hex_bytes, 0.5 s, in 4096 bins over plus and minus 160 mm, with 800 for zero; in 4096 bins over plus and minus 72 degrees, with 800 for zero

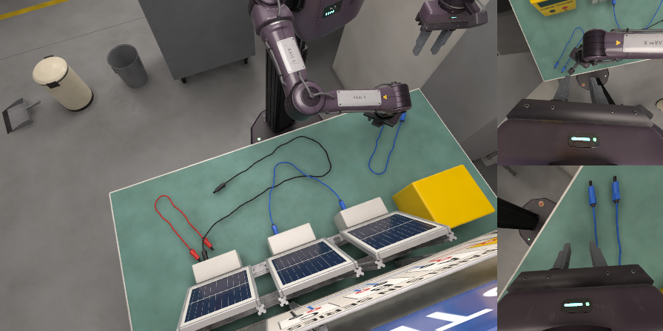R 439 1002 591, 17 94 29, 87 0 -50, 36. L 429 611 570, -1 100 -10, -100 -1 -4, 36. Base. Camera 1092, -5 92 38, 100 6 0

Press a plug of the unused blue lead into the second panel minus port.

8027FC7FE800800800ABF800800800800800800ABF7F4B25851
